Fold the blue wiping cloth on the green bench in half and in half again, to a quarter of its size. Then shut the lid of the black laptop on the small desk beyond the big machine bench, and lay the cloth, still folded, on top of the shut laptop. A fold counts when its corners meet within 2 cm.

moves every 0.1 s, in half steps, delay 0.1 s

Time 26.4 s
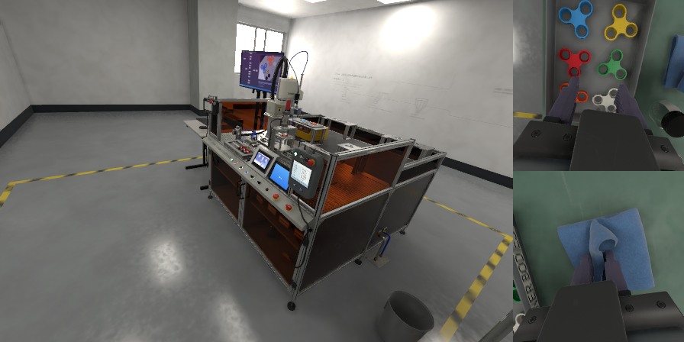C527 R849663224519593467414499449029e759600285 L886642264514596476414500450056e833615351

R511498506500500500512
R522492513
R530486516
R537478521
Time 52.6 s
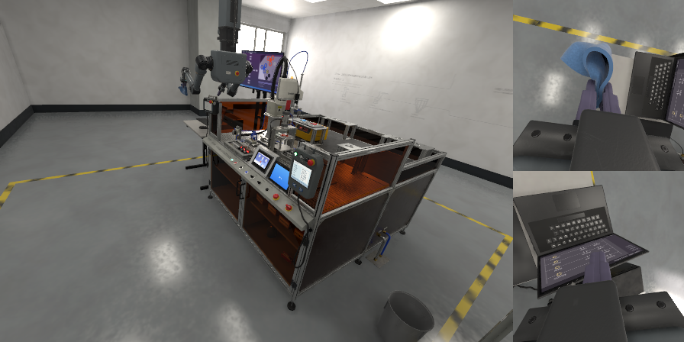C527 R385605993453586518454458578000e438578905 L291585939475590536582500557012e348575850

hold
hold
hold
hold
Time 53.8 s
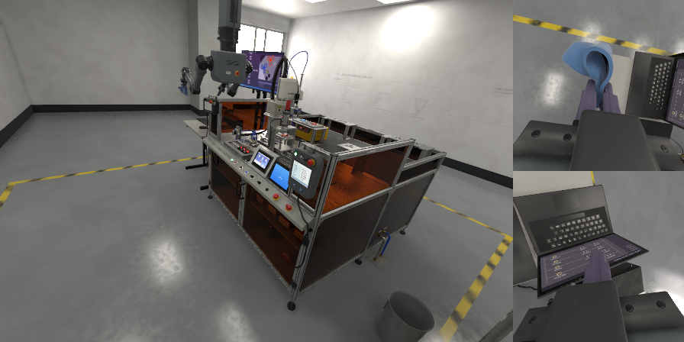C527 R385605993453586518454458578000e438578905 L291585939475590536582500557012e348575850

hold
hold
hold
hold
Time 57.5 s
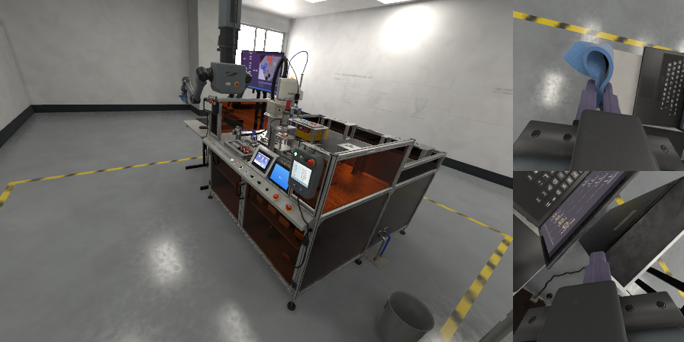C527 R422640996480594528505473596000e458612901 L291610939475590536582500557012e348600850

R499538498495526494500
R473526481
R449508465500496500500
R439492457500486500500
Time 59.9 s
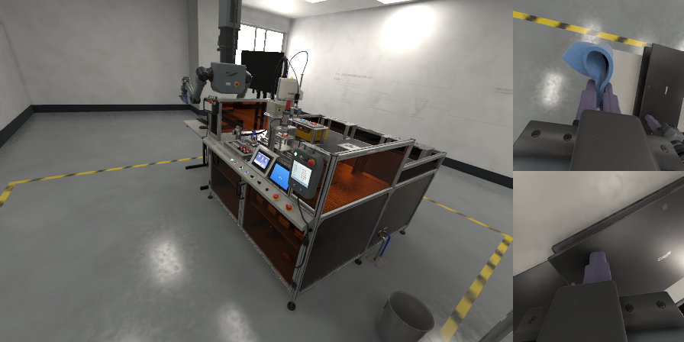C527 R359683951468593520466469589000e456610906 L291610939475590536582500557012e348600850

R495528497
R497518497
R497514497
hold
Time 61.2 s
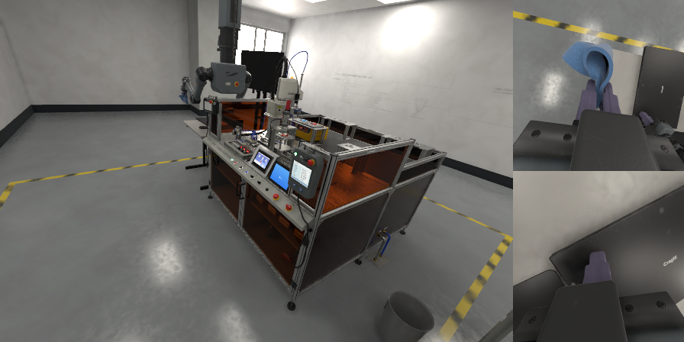C527 R359685951468593520466469589000e457610906 L294610941476589538581497558012e349600851

R546416534 L599534538521486479500
R547420539 L596536541523486478500
R549426542500502500500 L589536539523484478500
R555432545500504500500 L588536540521484479500
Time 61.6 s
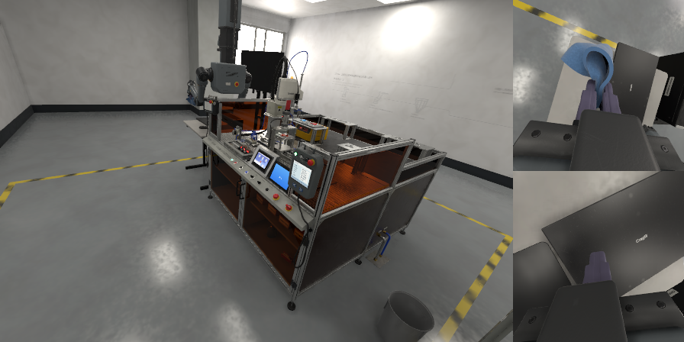C527 R369667959467592520467469589000e463612904 L315618949485586550572475565011e362605849

R564442550500506500500e505508475 L589540542521484479500
R569450552498506501500e499508474 L588540543521484479500
R573458551498506501500e493504480 L584542539521484479500e536516477
R577464555500506500500 L581544536520484480500e520516472
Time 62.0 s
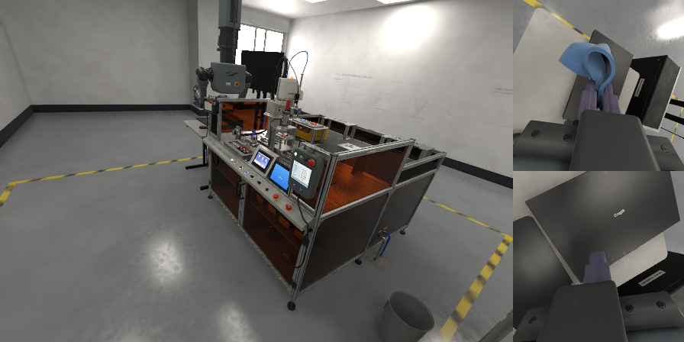C527 R384656970467592521471469591000e463614899 L334627958491579561558454568011e370609844

R577470555500506500500 L580548534518486481500e516514473
R577476558500504503500 L578550533518488484500e509512477
R578482559500504503500 L577554531517490486500e514508483
R577488558500506500500 L577558531515490484500e514504488
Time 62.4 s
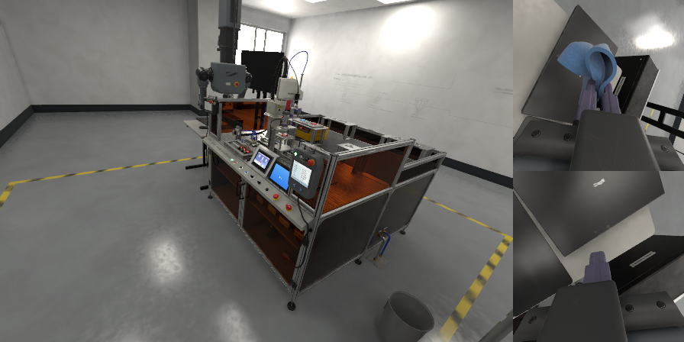C527 R403650984466592522475469592000e459613898 L353640966494571571544438565011e373611840

R575490559500506500500 L578558533515488484500e509502495
R577490558500504500500 L576556532517488486500e501500502
R573492553500504500500 L573556532517488486500e502496509
R569496549500504500500 L566558530517490486500e497494515
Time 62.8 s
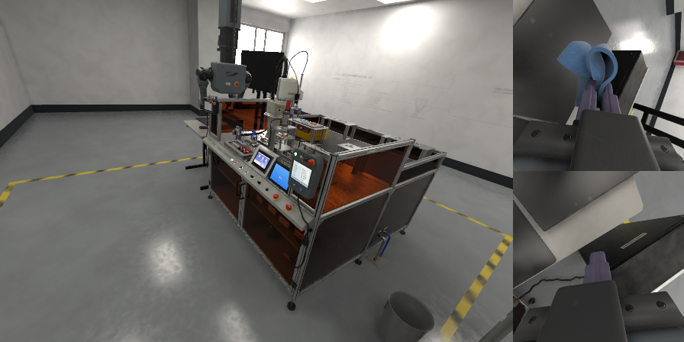C527 R417648995467591523478469592000e458611905 L368651973495564577532428562011e374611840

R563496546500504500500 L545560522515494487500e492494515
R554494541500504500500 L519560513513498491500e495494512
R529496525 L504560505513500494500e501494510
L500560497512500495500e495496510
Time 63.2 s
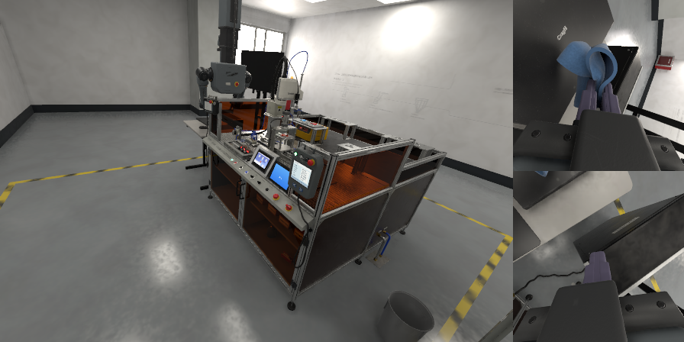C527 R428647999467591524480469593000e459608911 L374665976497556583525420555011e373609843

L495560485507500496500e485498505
L488558476e487500498
L485550473e493502492
L486542472e495506488
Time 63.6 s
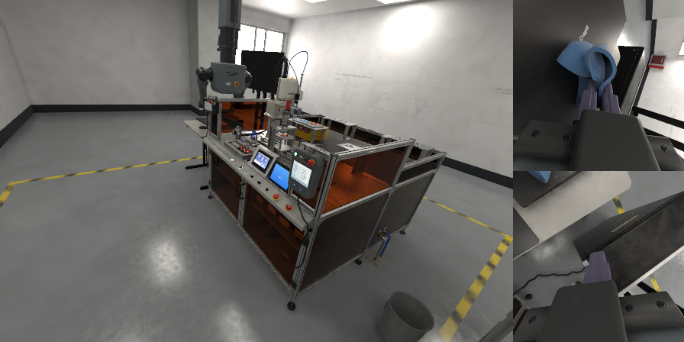C527 R428647999467591524480469593000e459608911 L372678971498553585524418552011e371609844

L486534472e494506487
L488528476e495504488
L492516488e498502494
L497504497502498499500
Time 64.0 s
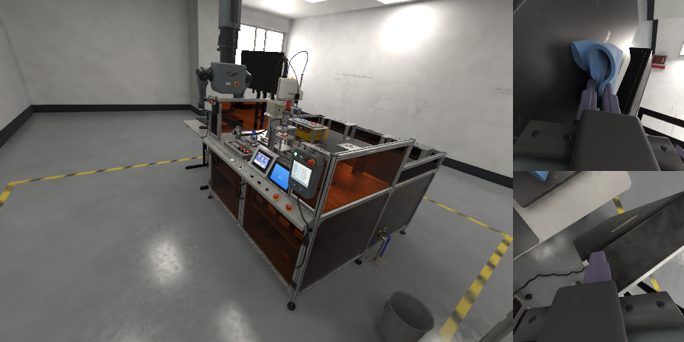C527 R428648999467591524480469593000e459608911 L370683967498553585524418552011e370610841

hold
hold
hold
L499496498498500501515
L497494497497500503525
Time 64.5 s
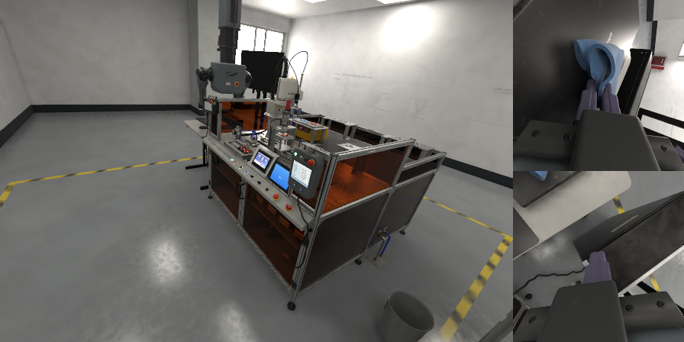C527 R428647999467591524480469593000e459608911 L370683967497553585524418552011e370611841

L498494494496500501500
L496494490496500501530
L493494482493500504500
L488494474488500505505
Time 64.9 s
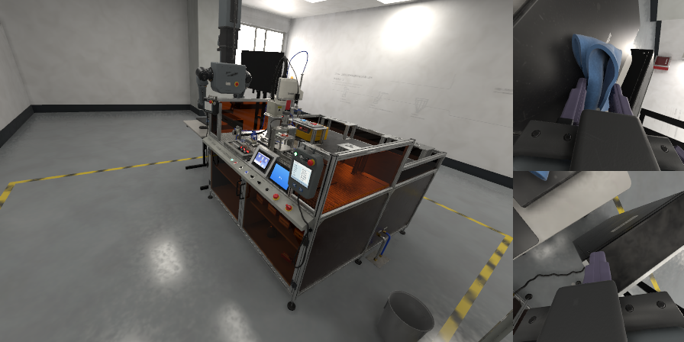C527 R428647999467591524480469593000e459608911 L369681965497556583525420555044e369612837

L483490465484500506500
L480486459481500509504
L480478456476500512500
L482468458472500514506
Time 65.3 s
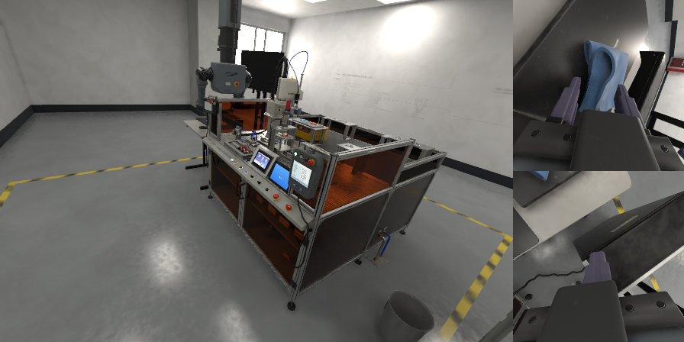C527 R428647999467591524480469593000e459608911 L365679957493566575530430565052e366614829

L493452464469502511500e478500490
L505440472465502509505e482496507
L514436483464502510500e492490528
L523442490465502512504
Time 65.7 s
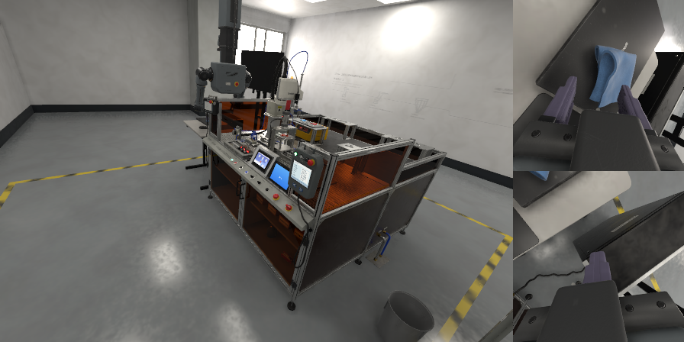C527 R428648999467591524480469593000e459608911 L364667949487581557535450579063e362614830

L529452496467502510500
L531460502468502509503
L528468508471502509500
L526474512475502508500
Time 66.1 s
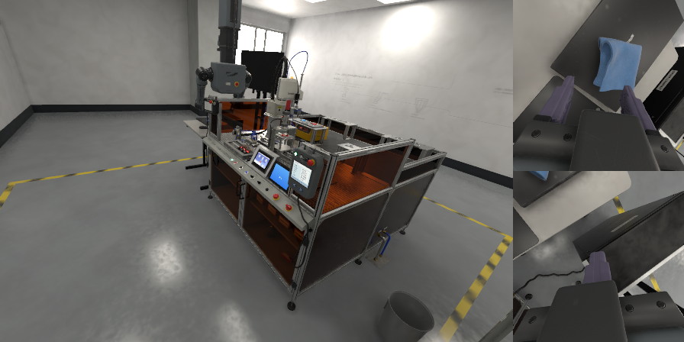C527 R428647999467591524480469593000e459608911 L371657949481592534540476588070e364609842

L517486507485500505500
hold
hold
hold
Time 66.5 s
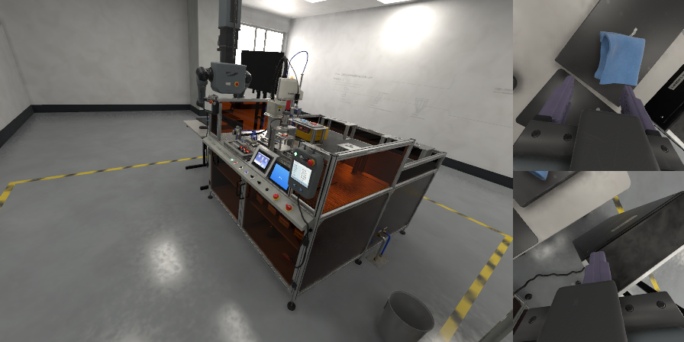C527 R428647999467591524480469593000e459608911 L373655950479594528541483590070e365607846

R470506487497514505500 L475496493498514501500
R438512471494528511500 L449492484495528504500
R421518460492532512500 L432492474492532507500
R419518462492532512500 L435492477492534507500
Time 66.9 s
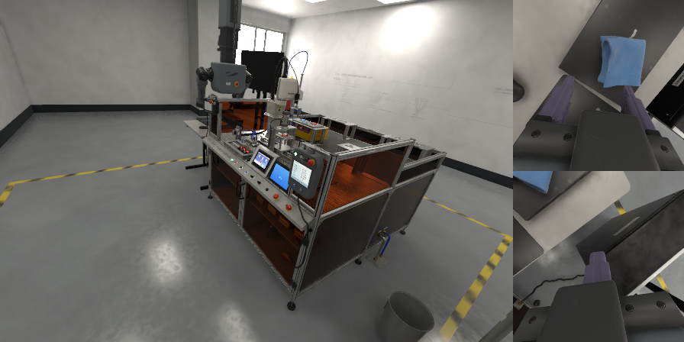C527 R420649999466591525494471596000e460611904 L366654947481594528553486584070e362609842

R422518465494534511500 L440490480494534505500
R421520460494532511500 L439488479493532504500
R418522457494530511500 L438490477493532504500
R416522459494528511500 L438490480494532505500
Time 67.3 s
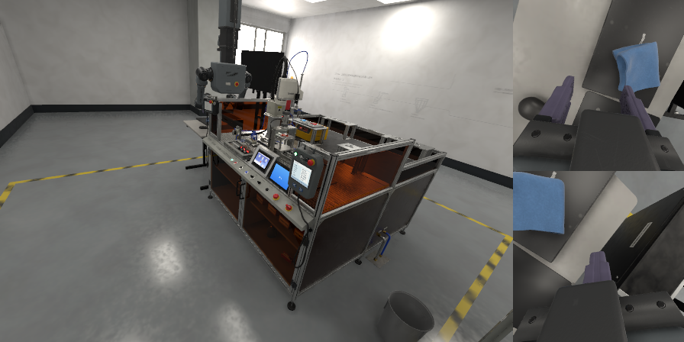C527 R402654990465589528520478595000e464614898 L352651942484595528573492568070e362611838

R419524462495522510500 L438490480494532505500
R421528460497518508500 L439488479494532505500
R422536462495518507500 L445490479494530505500
R425546465495518507500 L447490482494528505500
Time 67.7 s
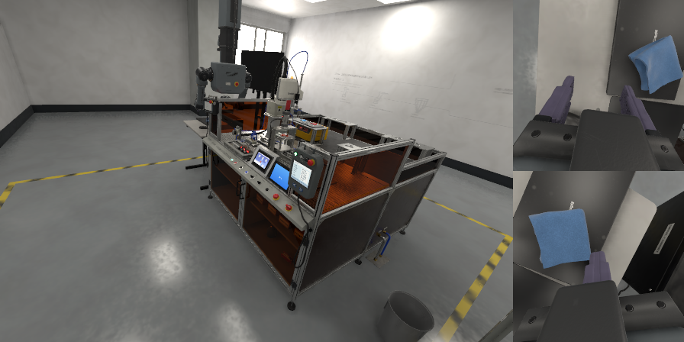C527 R384659982464588531538483591000e463614898 L339649938487595527588498548070e362611837

R432558474495520507500 L451492487494526505500
R446568481497520505500 L458492489495522504500
R465572488498512504500 L475496493497512503500
R485568495
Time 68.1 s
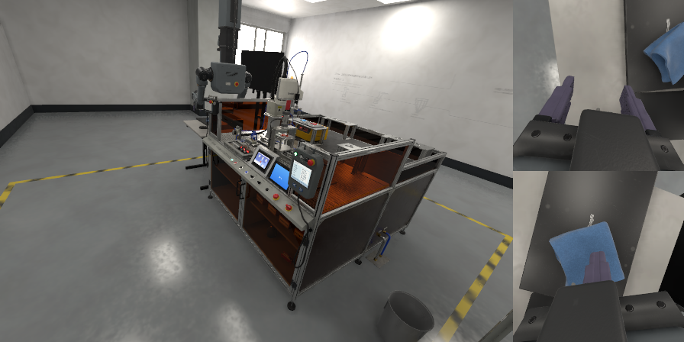C527 R370673976465588533551488585000e458612900 L329647935489596526595502532070e362610838

R498554501 L502500499500500500500
R502538506
R496520511
R489506520
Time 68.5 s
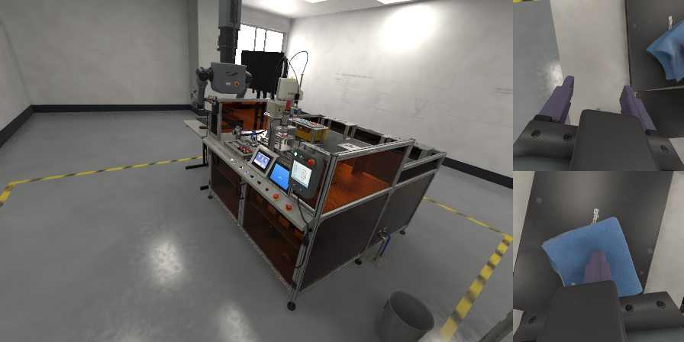C527 R369684977465588533551488585000e455611902 L329647934489596526595502531070e362610838

R484502530
R482502534
R481500533
R481500530
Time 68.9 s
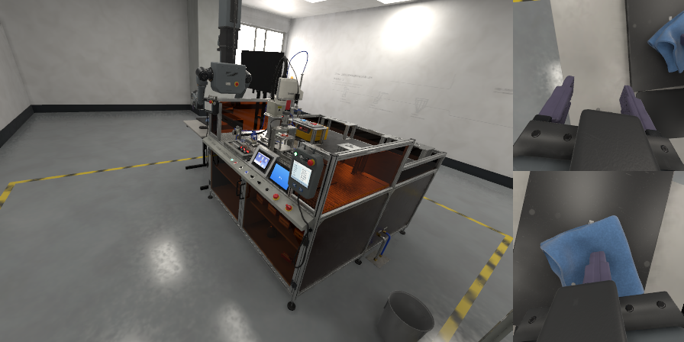C527 R366684983465587533551488585000e449606909 L329647935489596526595502531070e362610838

R486502523
R492502515
R497500508
R500500503
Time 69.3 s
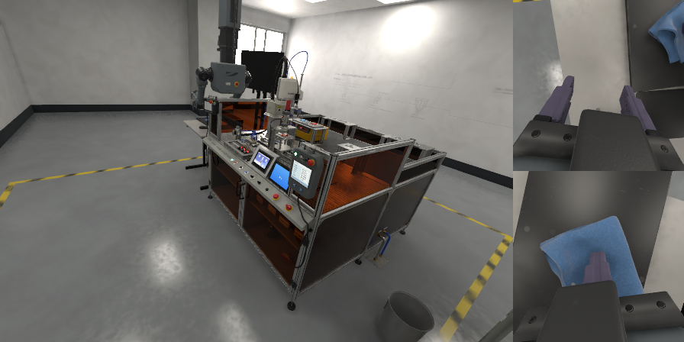C527 R363684988465587533551488585000e445602913 L329647935489596526595502531070e362610838

hold
hold
R505502490
R509502479
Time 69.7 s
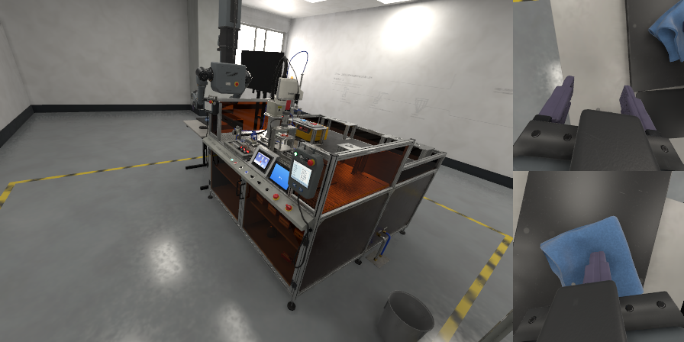C527 R363684987465587533551488585000e445603912 L328647935489596526595502531070e362610838

R515504463
R518502450
R523504441
R524504437
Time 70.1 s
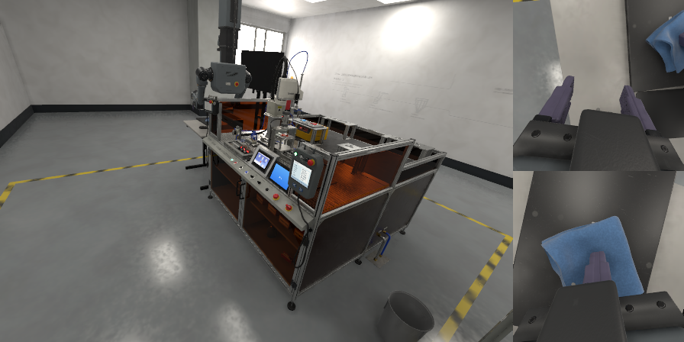C527 R367684978465587533551488585000e453610903 L329647935489596526595502531070e362610838

R522502433 L500500500
R520502435
R520502438
R518502445
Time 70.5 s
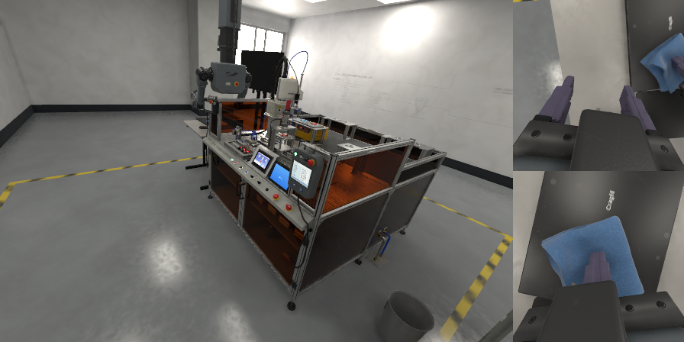C527 R372684964465587533551488585000e462615893 L328647935489596526595502531070e362610838

R513502457
R508502472
R503502485
hold
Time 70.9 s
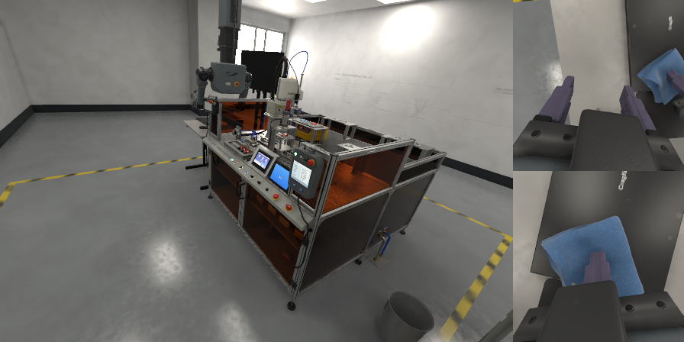C527 R373684958465587533551488585000e466616889 L329647935489596526595502531070e362610838

hold
hold
R498502510
R493502519
R490502528
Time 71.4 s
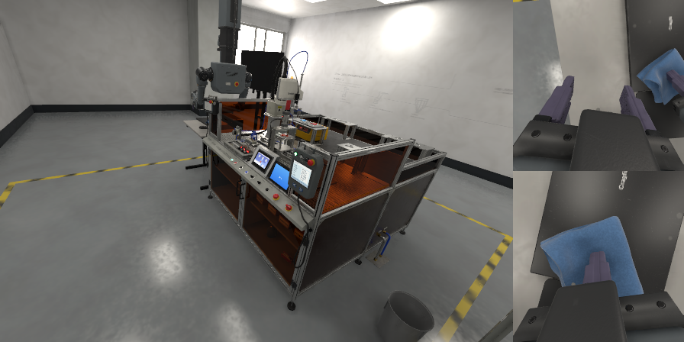C527 R373684960465588533551488585000e465616891 L329647935489596526595502531070e362610838

R489502530
R491502532
R491502532
R489502530
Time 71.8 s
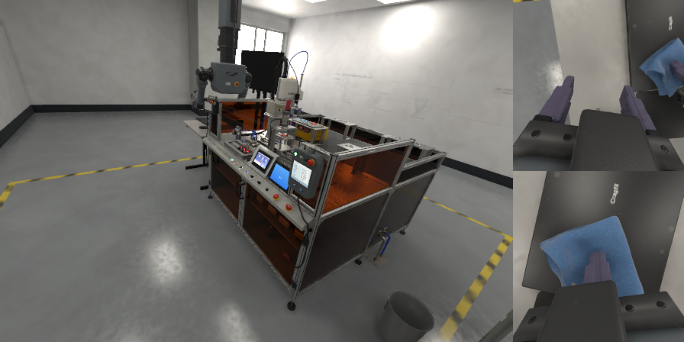C527 R370684967465588533551488585000e461614895 L329647935489596526595502531070e362610838

R489502530
R491500532
R490500535
R490502535
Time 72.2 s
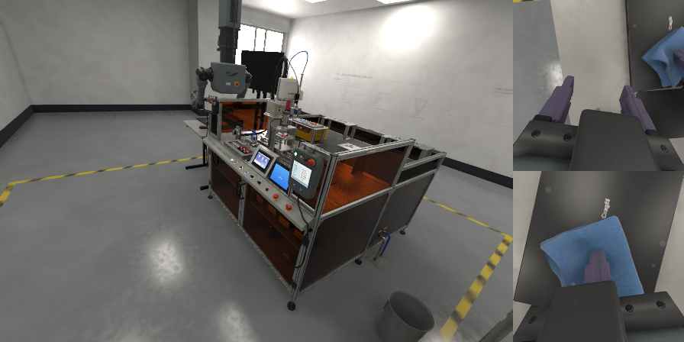C527 R369684973465588533551488585000e456612900 L329647935489596526595502531070e362610838

R491502532
R493502525
R494500518
R496500511
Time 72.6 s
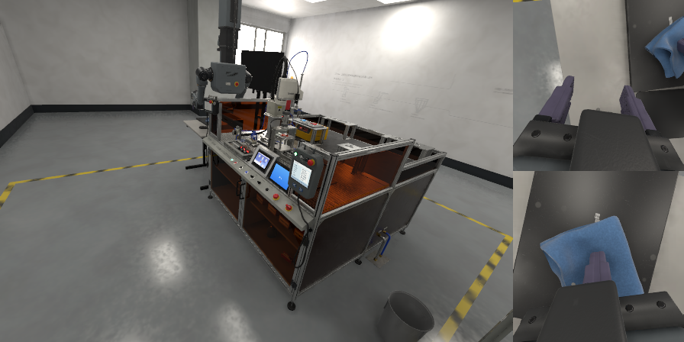C527 R367684979465588533551488585000e453609904 L328647935489596526595502531070e362610838

hold
hold
hold
R500486500500500500514 L478504490498514501500
R502474499500500500524 L459506480498526504500
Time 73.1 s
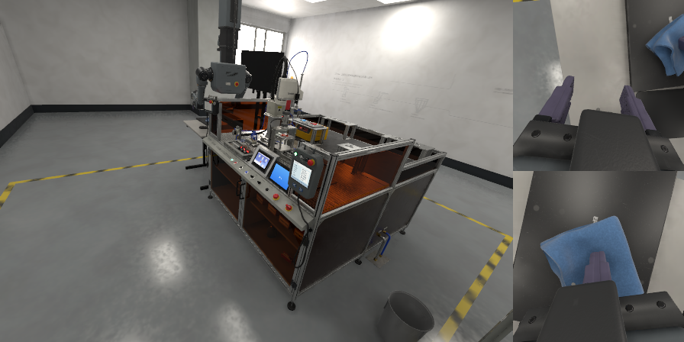C527 R367684979465588533551488585000e453609904 L328647934489596526595503530070e361610838

R507478496492496499500 L459506480498524504500
R512486495485492497534 L470506484500518503500
R514490498482490497500 L475504490500516503500
R516494497480490496517 L474502488500516503500
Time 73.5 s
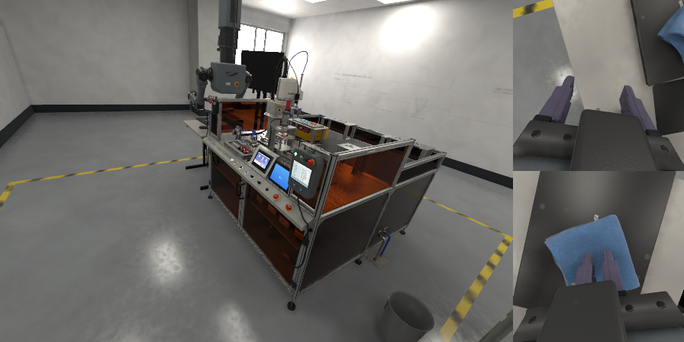C527 R369679978465590525548494588031e452609905 L320649930491596527599505513070e360610838

R518504493484492490500 L467502483498520504500
R518512493490492485500 L462504480498524504500
R512522495494494487500 L459504480498524504500
R504524499 L463504482498522504500
